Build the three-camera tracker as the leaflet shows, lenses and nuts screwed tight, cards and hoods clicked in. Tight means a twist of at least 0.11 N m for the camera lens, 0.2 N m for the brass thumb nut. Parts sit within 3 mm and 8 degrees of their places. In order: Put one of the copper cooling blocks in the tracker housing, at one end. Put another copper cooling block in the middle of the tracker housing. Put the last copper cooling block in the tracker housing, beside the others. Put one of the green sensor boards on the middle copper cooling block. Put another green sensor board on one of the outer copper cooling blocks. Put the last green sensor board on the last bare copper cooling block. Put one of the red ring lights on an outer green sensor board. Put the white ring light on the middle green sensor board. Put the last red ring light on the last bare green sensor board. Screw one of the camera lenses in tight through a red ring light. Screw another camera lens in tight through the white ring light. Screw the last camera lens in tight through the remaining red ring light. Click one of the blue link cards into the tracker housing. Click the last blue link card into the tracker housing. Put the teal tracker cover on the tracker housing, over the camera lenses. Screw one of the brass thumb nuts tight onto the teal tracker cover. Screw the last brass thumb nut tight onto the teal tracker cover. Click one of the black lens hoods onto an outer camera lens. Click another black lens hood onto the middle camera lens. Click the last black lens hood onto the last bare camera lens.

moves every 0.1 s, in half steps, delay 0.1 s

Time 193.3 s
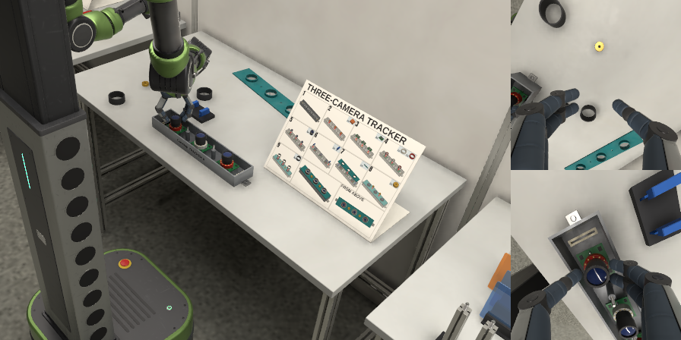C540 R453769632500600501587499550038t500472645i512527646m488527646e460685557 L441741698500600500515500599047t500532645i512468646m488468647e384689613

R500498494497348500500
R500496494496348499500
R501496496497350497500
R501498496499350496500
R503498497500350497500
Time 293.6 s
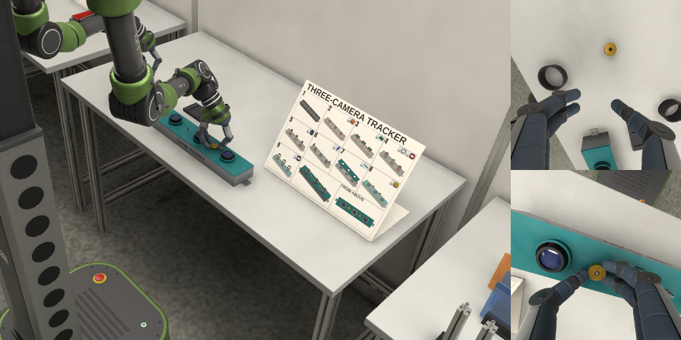C540 R487769598500600501410499545015t500484645i512517646m488514645e443687526 L421759681500600500592500540043t500531645i512470646m488470647e365688599

R497498497497654500500t500533481
R497498497499654501500t500532481i500472487
R496498499499654501500
R496498499499652501500
R497498500499652501500
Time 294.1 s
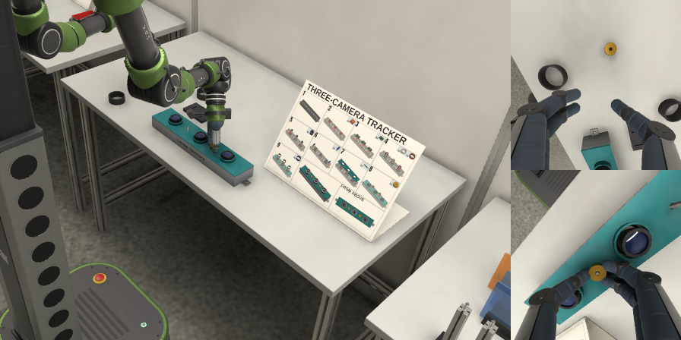C540 R487770598501600501498499600014t500484644i512517646m488513645e451683541 L421759681500600500592500540043t500531645i512470646m488470647e365688598

R497498500500654503500
R497498500500654503500
R499498501500654503500
R499498501500652503500
R500498503501644501500
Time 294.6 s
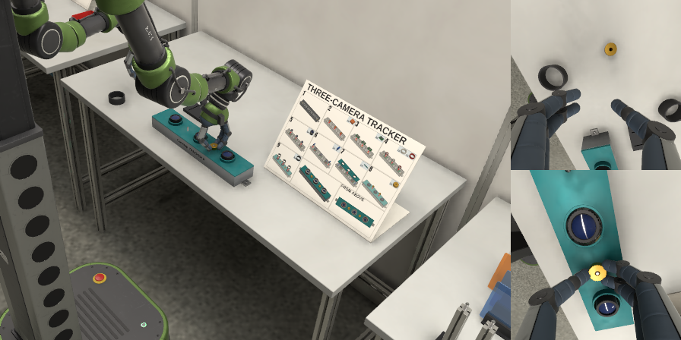C540 R486770598501600500582499558014t500484644i512517646m488513645e457682540 L421759681500600500592500540043t500531645i512470646m488470647e365688598

R500498503501630501500
R500498503503614503500
R501498504504600501500
R503498503503588500500
R501498501503578500500
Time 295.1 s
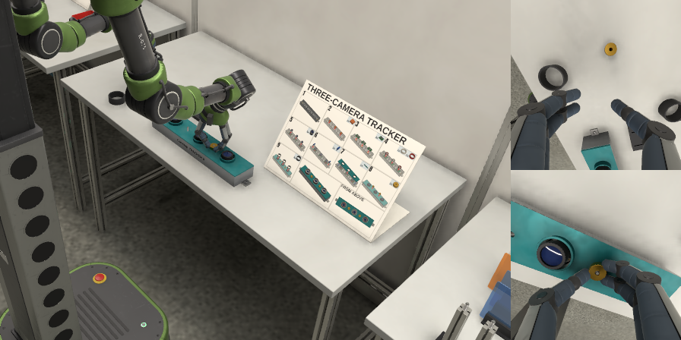C540 R486770598500600499594500467013t500484644i512517646m488513645e453686529 L421759681500600500592500540043t500531645i512470646m488470647e365688599

R501498501503572500500
R503498500503568500500
R503498500503562500500
R503498500501552499500
R503498500501536499500
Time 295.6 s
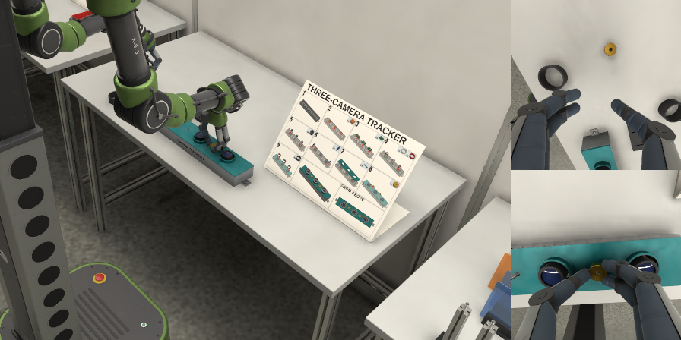C540 R486769598499600499572500430014t500484644i512517646m488514645e447688522 L421759681500600500592500540043t500531645i512470646m488470647e365688599

R501498499501522499500
hold
hold
hold
hold
R503498497500500500500t500517493i500485495m500488496
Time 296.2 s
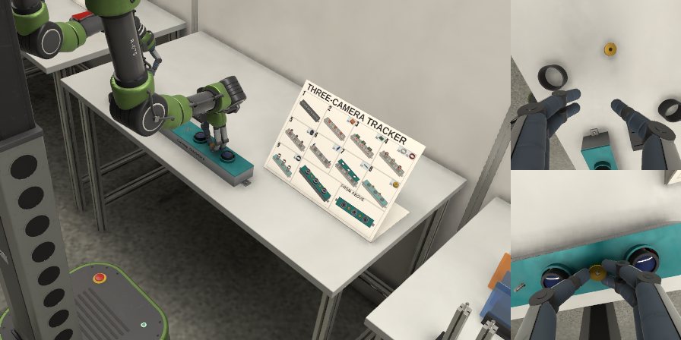C540 R486770599500600500560500420014t500485644i512517646m488514645e445688520 L421759681500600500592500540043t500531645i512470646m488470647e365688598

R503498497500498500500t500499500i500499500m500499500
R503498497501496499500t500499500i500501500m500501500
R501498499501494499500t500498500i500503500m500503500
R501498499501492499500t500498500i500504500m500504500
R501498499500486500500m500504500
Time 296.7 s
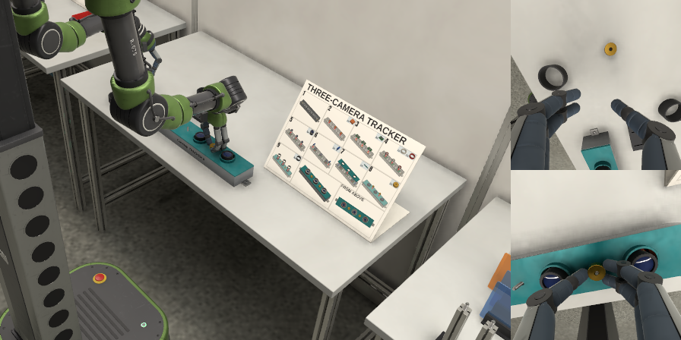C540 R486769598500600500562500421020t500481645i512519647m488516646e445688520 L421759681500600500592500540043t500531645i512470646m488470647e365688598

R501500499500468500500t500498499
R499500499500444500500
R499498499500418500500
R500498497500400500500m500501500
R500498497501402501500
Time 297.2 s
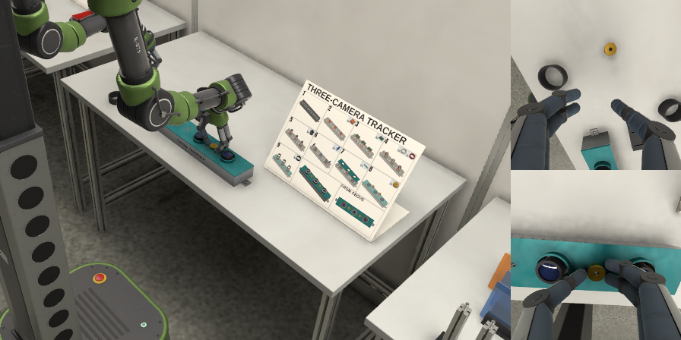C540 R486769598501600500585499447025t500479644i512521646m488519646e449687524 L421759681500600500592500540043t500531645i512470646m488470647e365688599

R499498499500414503500t500499501i500501500m500502500
R497498497499444501500
hold
hold
Rt500499500
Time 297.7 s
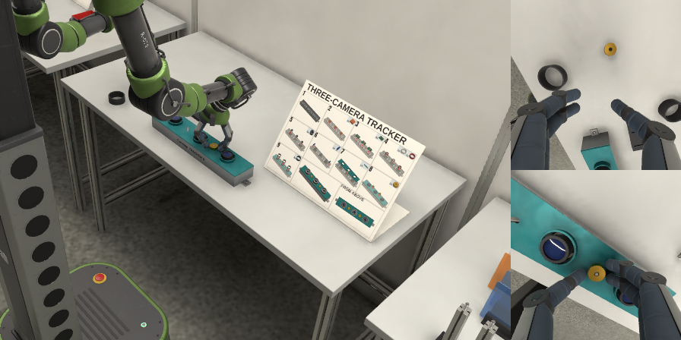C540 R486769598500600500600500491027t500477645i512522646m488521646e454685531 L421759681500600500592500540043t500531645i512470646m488470647e365688598

Rm500501501
Ri500501500
Rt500504501i500495500m500497501
R500498500500502500500i500495500m500495500
R500498500500508500500t500504500m500495500
R499500499500514500500t500505500i500495500m500495500
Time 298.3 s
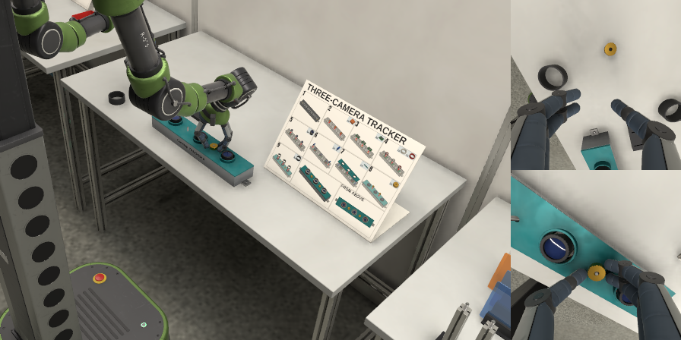C540 R486769598500600500600500491023t500479646i512519647m488520647e454685531 L421759681500600500592500540043t500531645i512470646m488470647e365688598

R499500499500526500500t500501500i500495500m500495500
R499500499501540501500i500499500m500495500
R499500499501554501500t500508497i500495498m500495498
R499500499500564500500t500521490i500485493m500485493
R499500499500566500500t500532482i500477489m500476488
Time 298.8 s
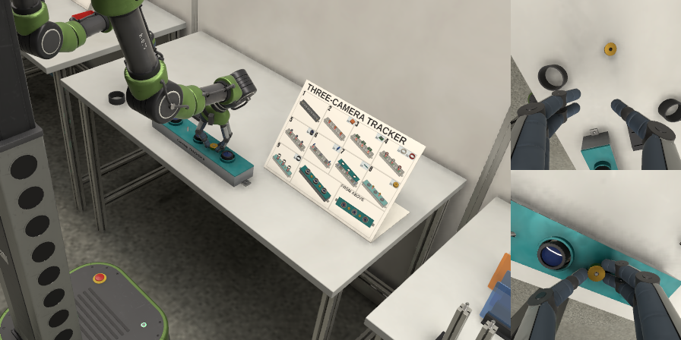C540 R486769598500600500596500471018t500481646i512516647m488516647e453686529 L421759681500600500592500540043t500531645i512470646m488470647e365688598

R499498499501564499500t500533480i500475488m500474487
R499498499501558499500t500532481
R497498497500552500500t500531482
R499498496501546501500m500472487
R497498494501544501500t500530483i500478489m500471486
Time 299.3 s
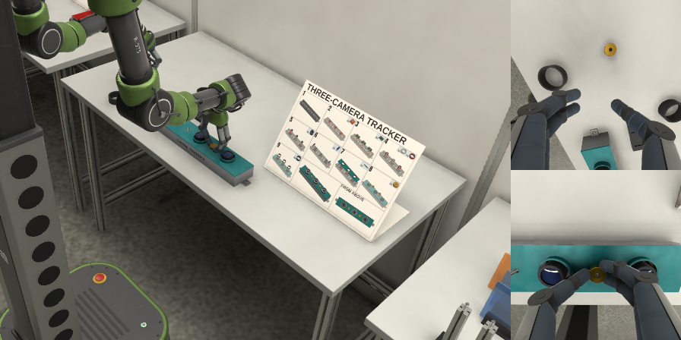C540 R486769599500600500575500434014t500484644i512513645m488517646e448688523 L421759681500600500592500540043t500531645i512470646m488470647e365688598

R497498494500540500500
R494498494500536500500i500481490m500470485
R493498493500528500500i500484492m500469485
hold
Ri500486493m500468484 L497498497
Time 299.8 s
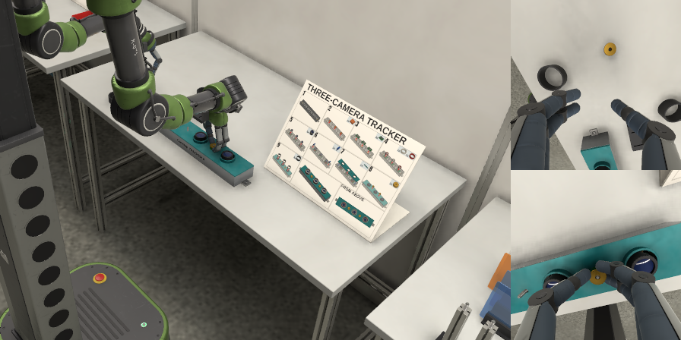C540 R487769599500600500555500416011t500485643i512508644m488518647e445688519 L421759681500600500592500540043t500531645i512470646m488470647e365688598

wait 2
Rt500523489i500491496m500474489
Rt500508497i500497499m500491497
R491496492t500499500i500501500m500501500
R491492492t500498500i500502500m500502500
R491478492t500497500i500503500m500503500
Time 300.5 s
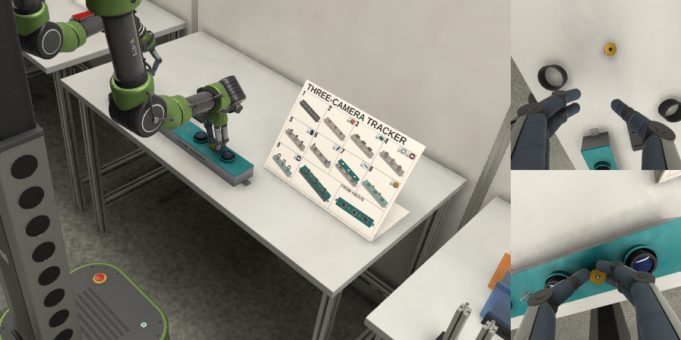C540 R487769599501600500552500414014t500483644i512509645m488520647e445688519 L421759681500600500592500540043t500531645i512470646m488470647e365688598

R491462489t500497500i500504500m500503500
R498442473500502500500t500486500i500517500m500510499
R510430450500506500500t500478501i500529500m500517499
R522440409500512500500t500476501i500530501m500521499
R534458371500520500500t500485501i500519501
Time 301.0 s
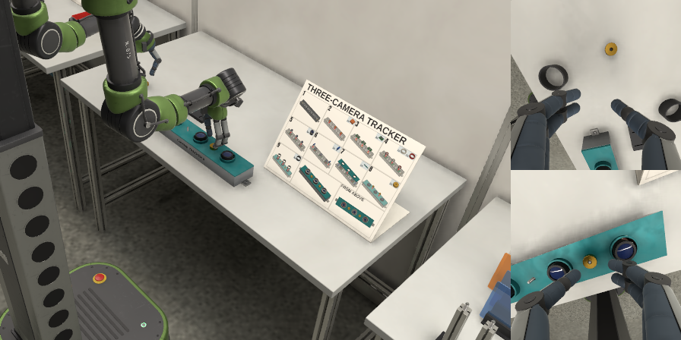C540 R487761595500600500551500414040t500470644i512525646m488529647e442689514 L421759681500600500592500540043t500531645i512470646m488470647e365688598

R540478346500524500500
R541488333499528501500m500503500
R537496329497532500500t500499500
R530498327497534500500t500499500
R520500326499534499500
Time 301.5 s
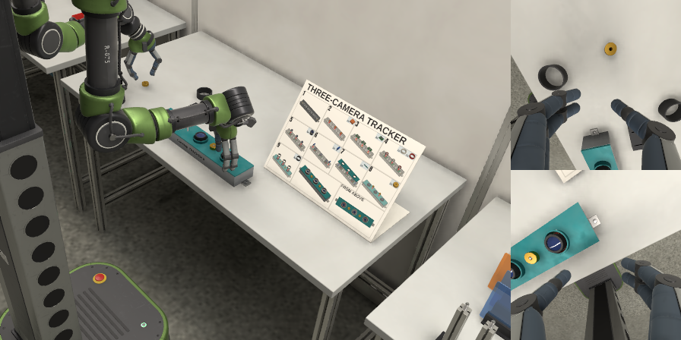C540 R495755562499600501533501406072t500455645i512544647m488545646e428688504 L421759681500600500592500540043t500531645i512470646m488470647e365688599

R513500325499534499500
R502502325497536500500
R493502325496536499500
R485502325496534499500
R476502325497534500500
